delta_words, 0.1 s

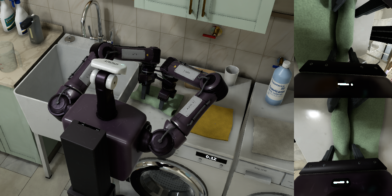R 105 1327 1296, -13 99 4, 45 2 89, 57. L 9 1327 1349, -11 85 -51, -38 -51 -77, 36. Base. Camera 1361, 1 70 71, 100 -1 0

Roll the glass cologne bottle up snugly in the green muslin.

R left 1 near 1 tipaway 8 tipright 4 L right 0 tipaway 0 close 6 B500500500
